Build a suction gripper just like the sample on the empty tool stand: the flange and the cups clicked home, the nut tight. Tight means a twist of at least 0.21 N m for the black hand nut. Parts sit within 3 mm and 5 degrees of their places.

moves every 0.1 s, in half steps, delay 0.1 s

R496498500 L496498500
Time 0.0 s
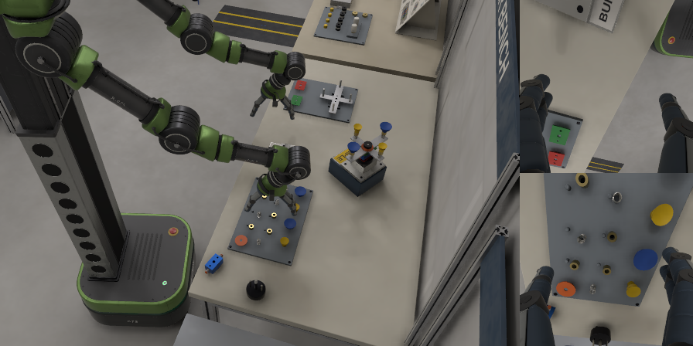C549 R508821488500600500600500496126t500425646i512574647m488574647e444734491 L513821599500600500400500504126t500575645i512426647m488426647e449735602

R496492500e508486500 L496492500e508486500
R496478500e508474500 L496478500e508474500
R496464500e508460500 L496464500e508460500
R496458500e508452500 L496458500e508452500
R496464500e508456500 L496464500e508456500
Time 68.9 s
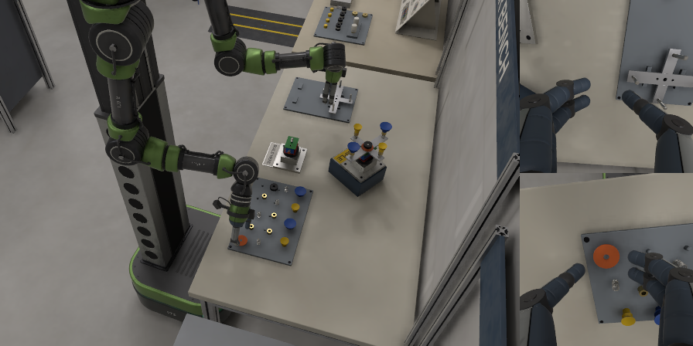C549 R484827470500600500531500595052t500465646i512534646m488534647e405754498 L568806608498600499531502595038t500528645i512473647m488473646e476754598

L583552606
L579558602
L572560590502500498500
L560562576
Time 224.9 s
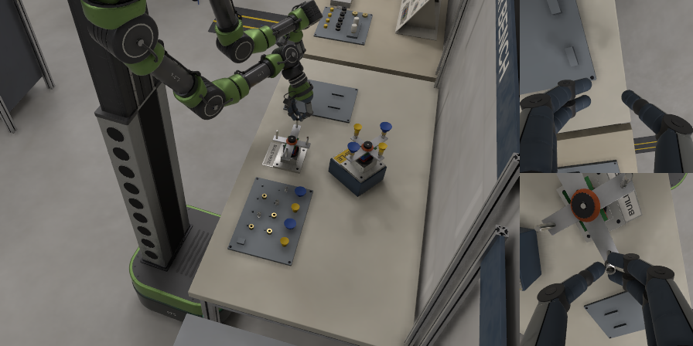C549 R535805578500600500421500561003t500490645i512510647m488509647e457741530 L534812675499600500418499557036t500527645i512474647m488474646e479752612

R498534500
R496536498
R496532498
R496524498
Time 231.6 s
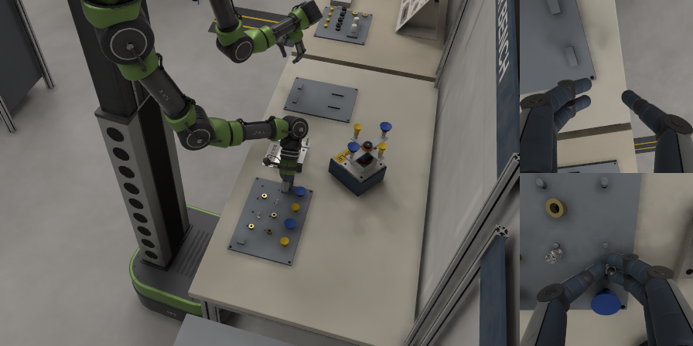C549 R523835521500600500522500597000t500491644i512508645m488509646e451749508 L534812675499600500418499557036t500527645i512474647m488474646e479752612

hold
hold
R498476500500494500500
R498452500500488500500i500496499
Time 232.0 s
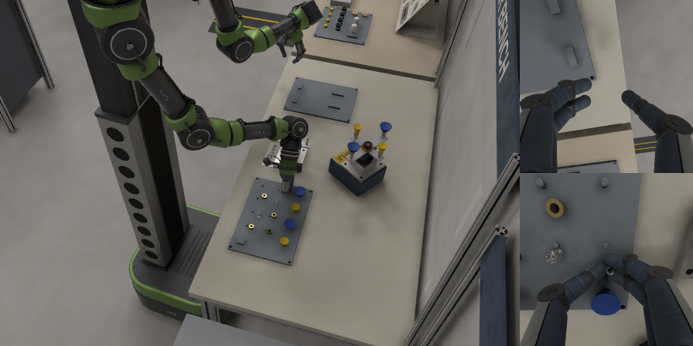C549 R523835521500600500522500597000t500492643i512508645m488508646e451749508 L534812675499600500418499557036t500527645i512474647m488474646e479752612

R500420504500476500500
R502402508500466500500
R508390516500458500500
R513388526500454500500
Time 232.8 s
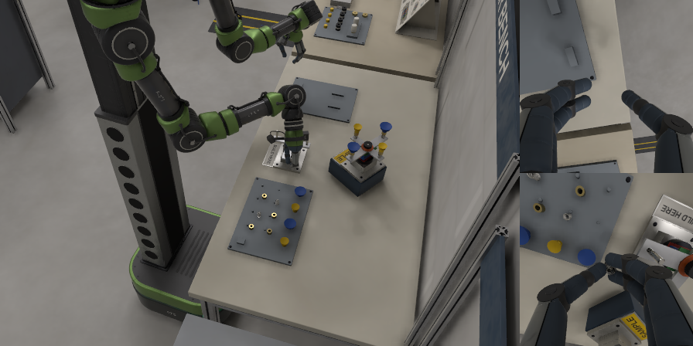C549 R527806528500600500482500598000t500492643i512507645m488509646e445751508 L534812675499600500418499557036t500527645i512474647m488474646e479752612

R551454593500452500500
R551470597500452500500t500503499
R549486593500454500500i500498499m500497499
R546498585500460500500t500502499i500499499
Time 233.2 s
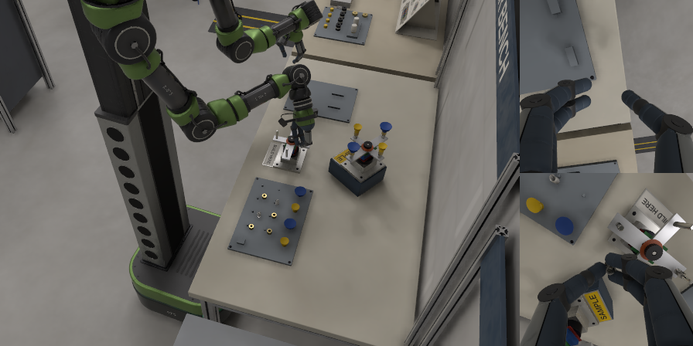C549 R536799543500600500457500590000t500491644i512507646m488509646e452748515 L534812675499600500418499557036t500527645i512474647m488474646e479752612

R536510567502466500500t500501500i500499500m500498500
R527518551502474498500
R513520528t500501500i500499500
R506518514
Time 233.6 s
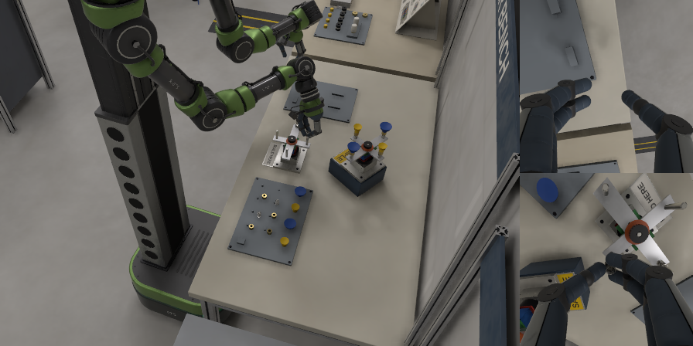C549 R542801554499600500441500581000t500491645i512508646m488509646e459743521 L534812675499600500418499557036t500527645i512474647m488474646e479752612

Rt500501500
Ri500501500m500499499
Rt500500501
Rm500499500
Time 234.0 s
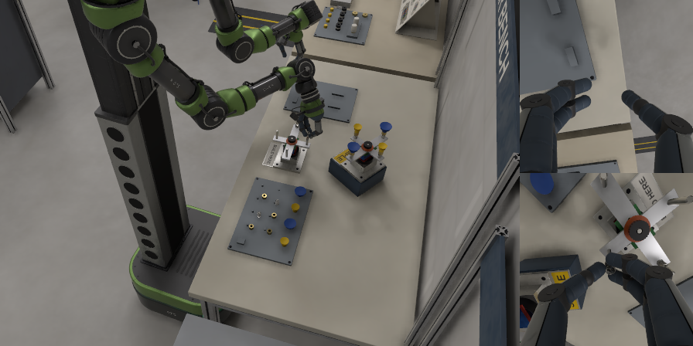C549 R543803555500600500440500580001t500490645i512508646m488509646e460743522 L534812675499600500418499557036t500527645i512474647m488474646e479752612

Rm500499500
Rt500500499i500499500
Rt500501499
R496500498
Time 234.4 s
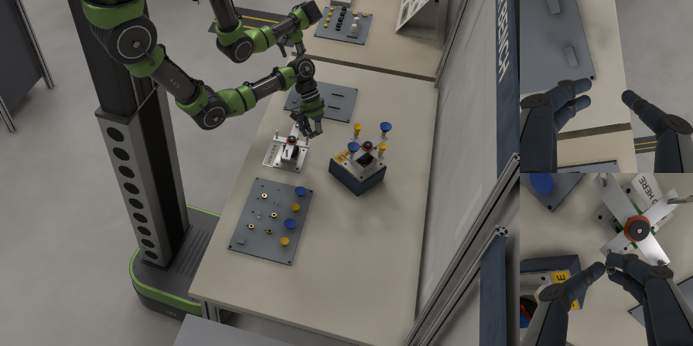C549 R543803555500600500440500580002t500490645i512509646m488509647e459743522 L534812675499600500418499557036t500527645i512474647m488474646e479752612

R496504498
R496508498
R496512500
R496516500
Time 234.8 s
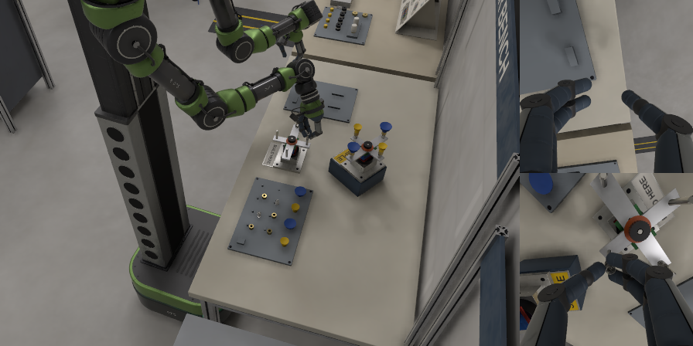C549 R543804555500600500440500580002t500490645i512508646m488509647e459743522 L534812675499600500418499557036t500527645i512474647m488474646e479752612

R496522500
R498532498
R498536498500498500500
R498534498
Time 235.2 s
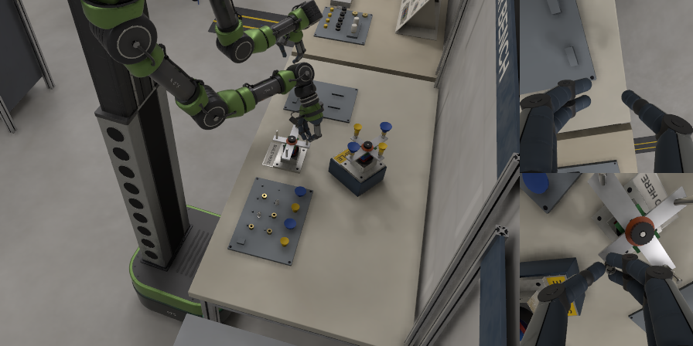C549 R542809555500600500439500580002t500490645i512508646m488509647e460743522 L534812675499600500418499557036t500527645i512474647m488474646e479752612

R496528498
R498520500
Rt500499500i500501500
R498504500t500496500i500504500m500504500
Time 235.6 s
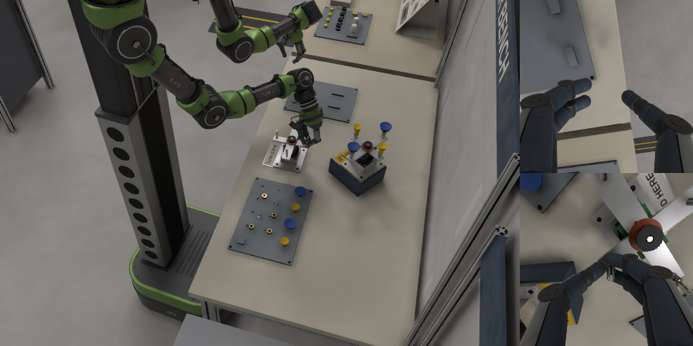C549 R542813555500600500439500579002t500490645i512508646m488509647e460742522 L534812675499600500418499557036t500527645i512474647m488474646e479752612

Rt500492500i500508500m500508500
Rt500492500i500509500m500509500
Rm500507500
hold
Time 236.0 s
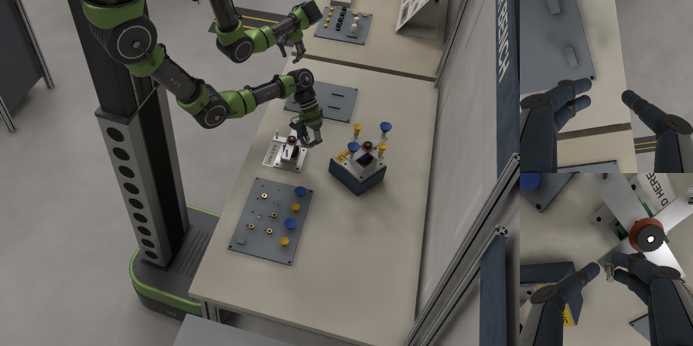C549 R542813555500600500439500579018t500482645i512517646m488517646e460742522 L534812675499600500418499557036t500527645i512474647m488474646e479752612

Rm500501500
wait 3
R496476498
R496450496t500499500i500501500m500501500
R490418490500498500500
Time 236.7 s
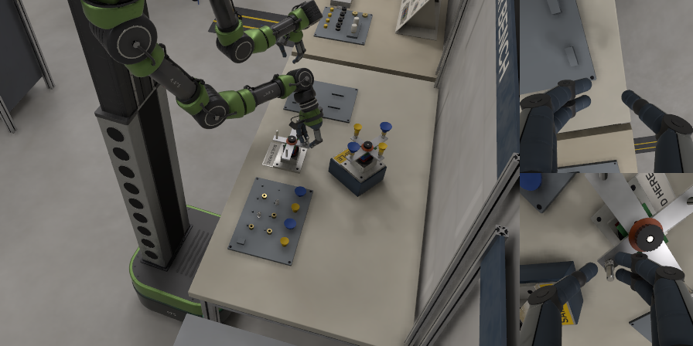C549 R542812555500600500439500579020t500481645i512518646m488518646e460742522 L534812675499600500418499557036t500527645i512474647m488474646e479752612

R483402476500496500500t500499500
R461416447500492500500m500501500
R440446418500490500500
R423482396500488502500
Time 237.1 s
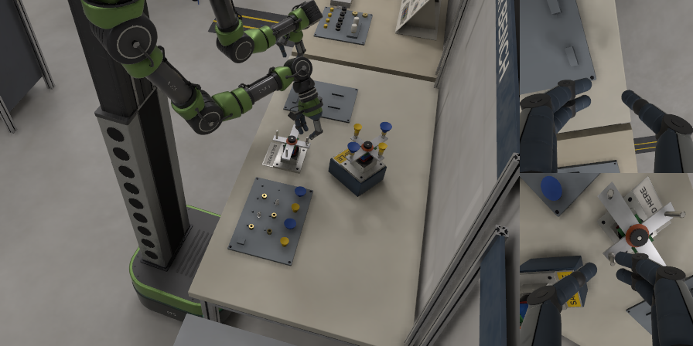C549 R540798551500600500437500578022t500480645i512519646m488519647e456745519 L534812675499600500418499557036t500527645i512474647m488474646e479752612

R417508386500488502500
R417526384500488502500
R417536386498488500500
R419544388498488500500
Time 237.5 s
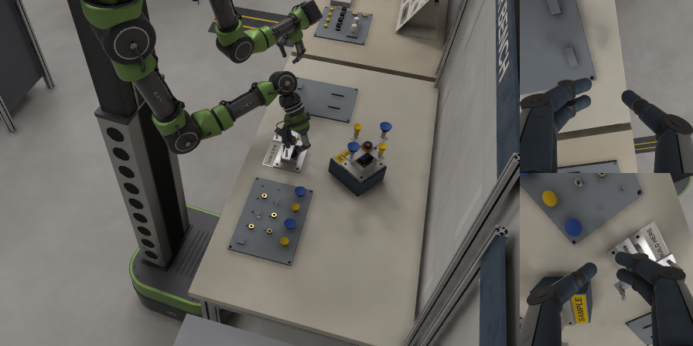C549 R527799533500600501432499573023t500480645i512519646m488519647e441752507 L533812674500600500418499557036t500527645i512474647m488474646e479752612

R421548390498488500500
R421554392500488500500
R423556394500488500500
R425562396500488500500
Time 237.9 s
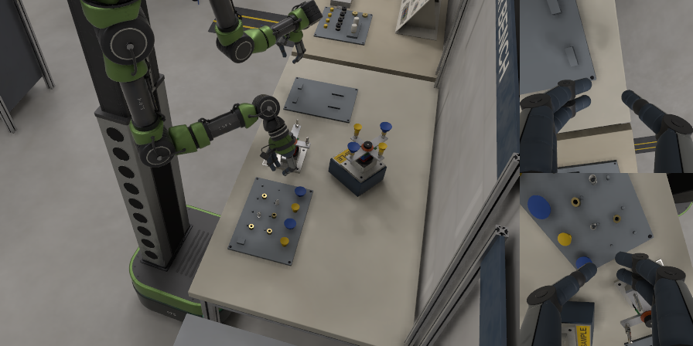C549 R515807516500600500427500568023t500480645i512519646m488519647e424755497 L534812675499600500418499557036t500527645i512474647m488474646e479752612

R429564400500488500500
R436568414500490500500
R446566428498490498500
R461560449
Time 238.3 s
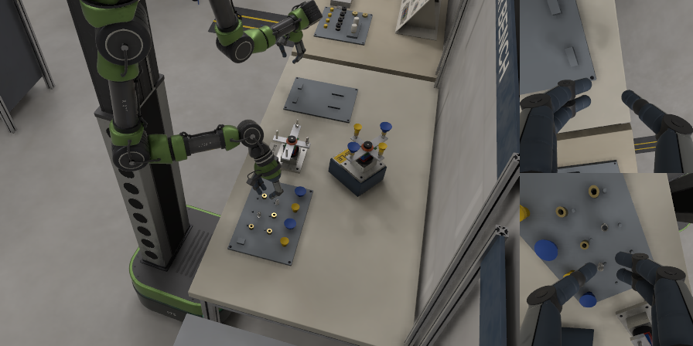C549 R503819499499600501422499563023t500480645i512519646m488519647e405754493 L534812675500600500418499557036t500527645i512474647m488474646e479752612

R473552465498494498500
R485540480
R490528490
R496516496
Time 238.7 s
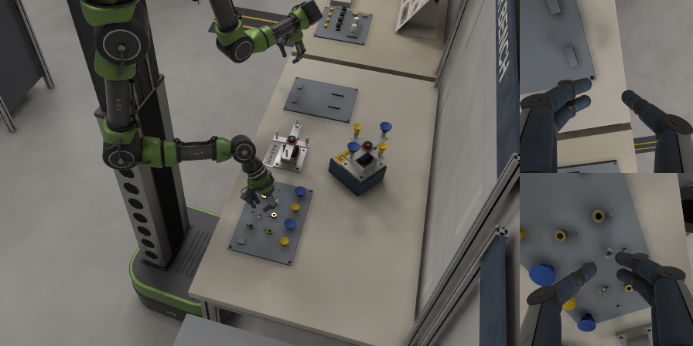C549 R500826495500600500421500561023t500480645i512519646m488519647e402753494 L534812675499600500418499557036t500527645i512474647m488474646e479752612

hold
hold
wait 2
R496506500
R496512500
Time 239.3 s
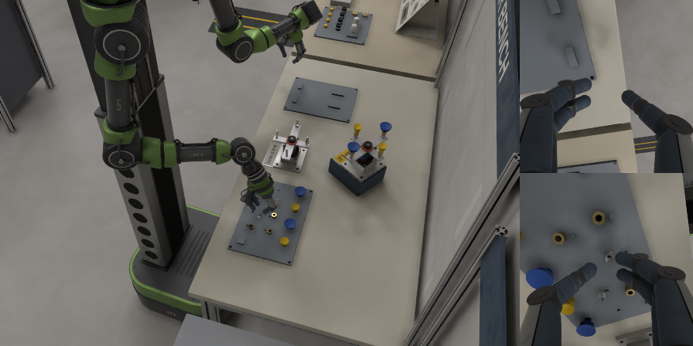C549 R500827495500600500421500561023t500480645i512519646m488519647e402753494 L534812675499600500418499557036t500527645i512474647m488474646e479752612

R496520500
R496522500
R496526498
R496526498
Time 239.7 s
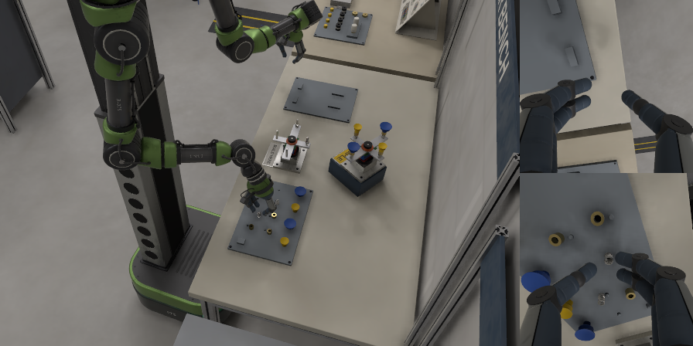C549 R499830495500600500421500561023t500480645i512519646m488519647e402753494 L534812675499600500418499557036t500527645i512474647m488474646e479752612

R498524498
R498518500
R498514500
hold
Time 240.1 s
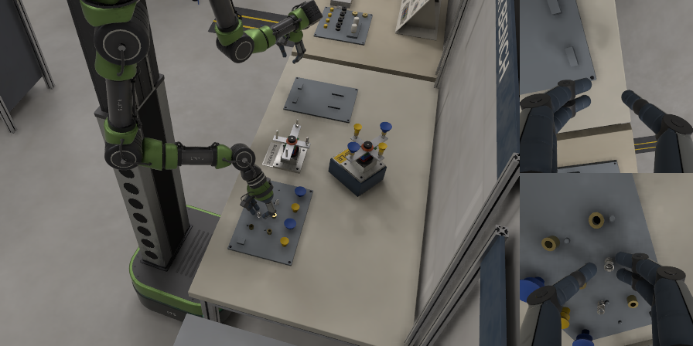C549 R499834495500600500421500561023t500480645i512519646m488519647e403753494 L534812675499600500418499557036t500527645i512474647m488474646e479752612

hold
hold
Rt500504500i500497500m500496500
Ri500496500m500495500
Rt500504500m500495500
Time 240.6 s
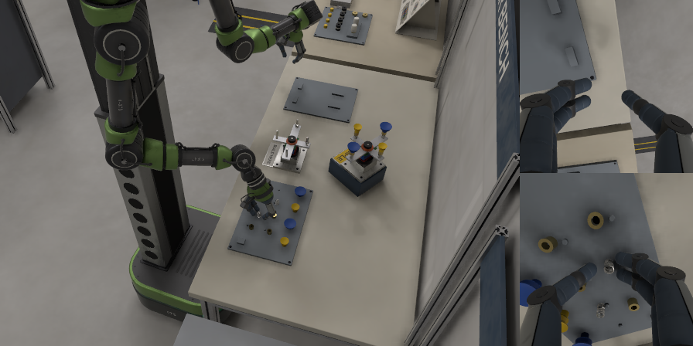C549 R499835495500600500421500561020t500481645i512518646m488518647e404754494 L534812675499600500418499557036t500527645i512474647m488474646e479752612

Rt500505500i500496500m500495500
Ri500496500m500495500
Rt500504500i500496500
Rt500501500i500500501m500499500
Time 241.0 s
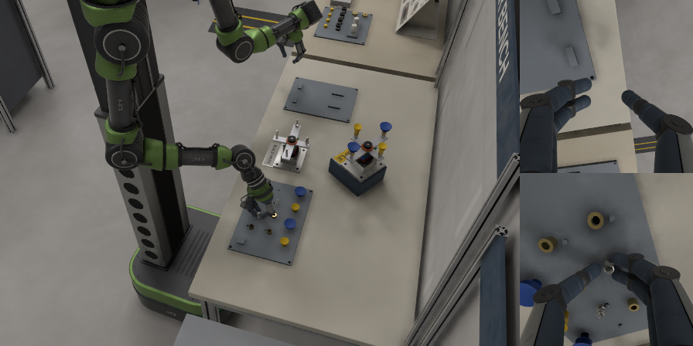C549 R499835495500600500421500561010t500486645i512514646m488513647e404754494 L534812675499600500418499557036t500527645i512474647m488474646e479752612

Rt500504499i500498500m500497499
Rt500501500i500498500m500499500
Rt500502499i500498499m500498499
Rt500505498i500496498m500496498
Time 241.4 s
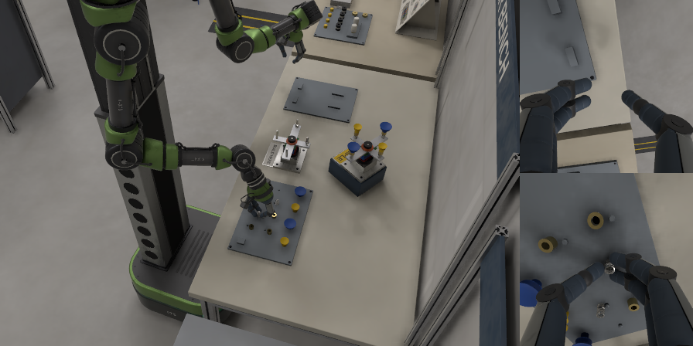C549 R499835495500600500421500561005t500489645i512512647m488510646e404754494 L534812675499600500418499557036t500527645i512474647m488474646e479752612

hold
Rt500503499m500497499
Rt500503499
hold
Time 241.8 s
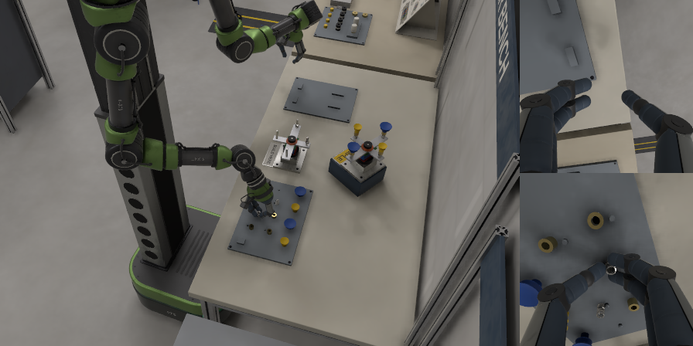C549 R499835495500600500421500561001t500491644i512510645m488509645e404754494 L534812675499600500418499557036t500527645i512474647m488474646e479752612

R498488500
R498466502i500497499m500497499
R502438514
R505416534t500503499
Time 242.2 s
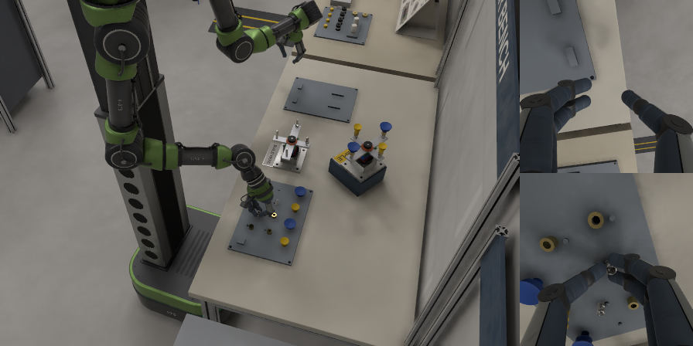C549 R500833495500600500421500561001t500492644i512510645m488509646e403753494 L534812675499600500418499557036t500527645i512474647m488474646e479752612

R512406562m500497499
R520410587t500504498i500496499m500496499
R525420607t500505498
R527432619t500504498
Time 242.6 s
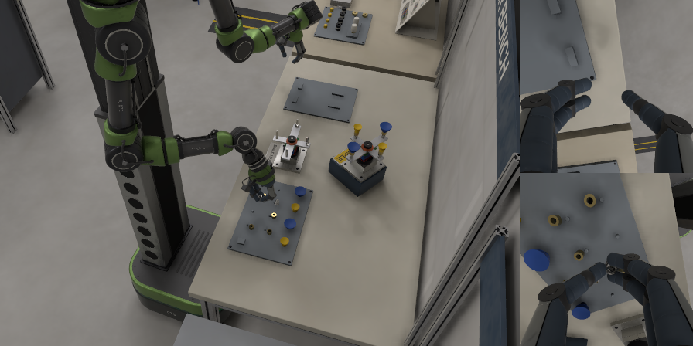C549 R501820503500600499421501561000t500492644i512509645m488508645e404754492 L533812675500600500418499557036t500527645i512474647m488474646e479752612

R529440625
R528448629t500503499
R528454631i500497499m500497499
R528458633t500502499
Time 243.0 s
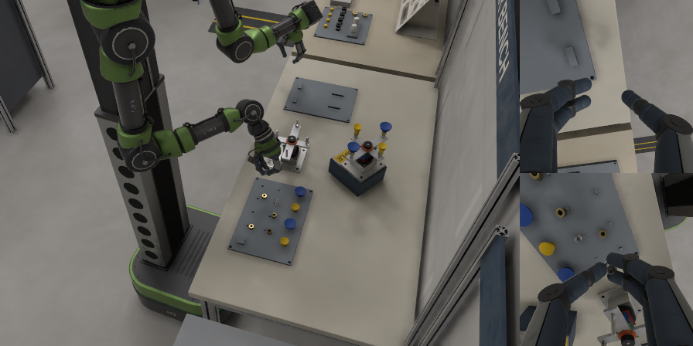C549 R506810522500600499421501561000t500492644i512509646m488508646e415755494 L534812675499600500418499557036t500527645i512474647m488474646e479752612

R528462631t500502499i500498499
R528466631m500498499
R529472623t500502500i500499500
R525480613
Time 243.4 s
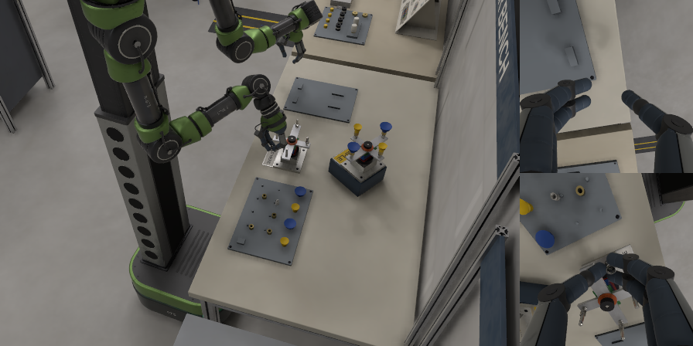C549 R511804543500600499421501561000t500492644i512509646m488508646e429755502 L534812675499600500418499557036t500527645i512474647m488474646e479752612

R519488595t500503499i500497499m500498499
R514496574i500497499m500498500
R511504550502500500500t500501499i500498499m500499500
R505510528m500500501
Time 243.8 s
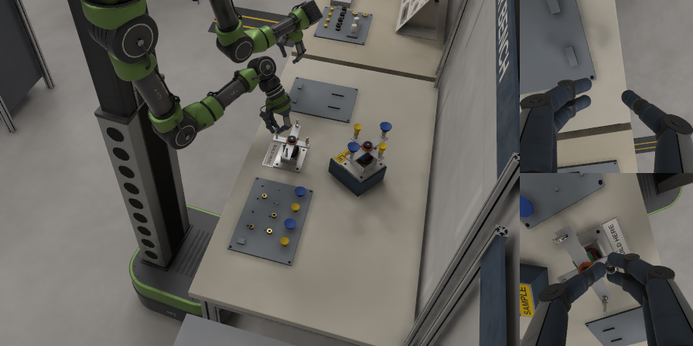C549 R515801560500600499421501561000t500492644i512510646m488507645e438752513 L534812675499600500418499557036t500527645i512474647m488474646e479752612

R502510512t500500501
Ri500499499m500501500
Ri500499500
hold
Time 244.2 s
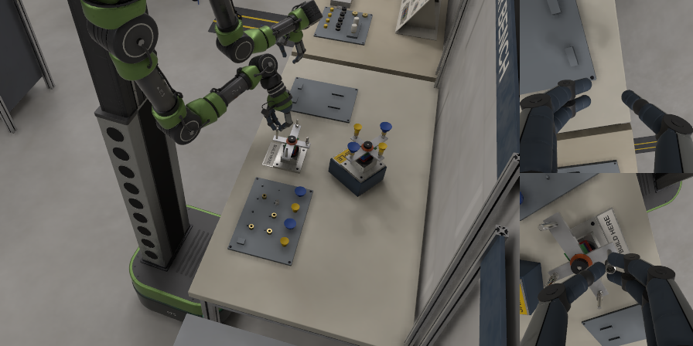C549 R517803564500600500421500561001t500490645i512510646m488507646e440751515 L534812675499600500418499557036t500527645i512474647m488474646e479752612

Rt500500499i500499500
hold
hold
R496500498
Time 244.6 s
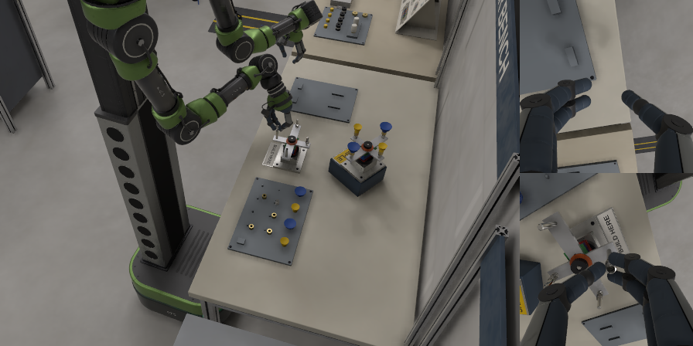C549 R517803564500600500421500561002t500490645i512511647m488508646e440751515 L534812675499600500418499557036t500527645i512474647m488474646e479752612

R496502498
R496506498t500502500i500497499m500499500
R498510500
R498514500
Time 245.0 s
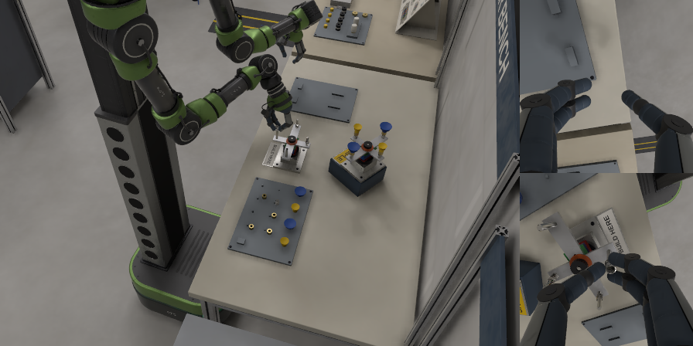C549 R516803564500600500421500561002t500490645i512511647m488508646e440751515 L534812675499600500418499557036t500527645i512474647m488474646e479752612

R498520500
R496528498t500501499i500498499
R496536498m500501500
R496536498t500500499i500499500
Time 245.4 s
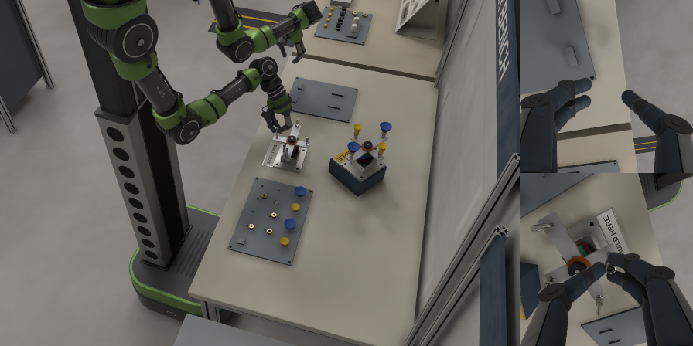C549 R517806564500600500421500561001t500491645i512511646m488507646e440751515 L534812675499600500418499557036t500527645i512474647m488474646e479752612

R498532498t500499500
R498524500t500501500
R498516500
Rt500501500
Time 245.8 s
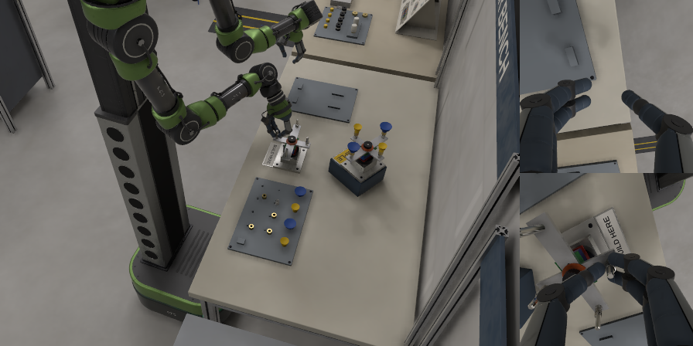C549 R516812564500600500421500561002t500490645i512511647m488508646e440751515 L534812675499600500418499557036t500527645i512474647m488474646e479752612

Rt500499500i500501500
Rt500497500i500502500m500502500
Rt500496500i500504500m500504500
Rt500495500i500505500m500505500
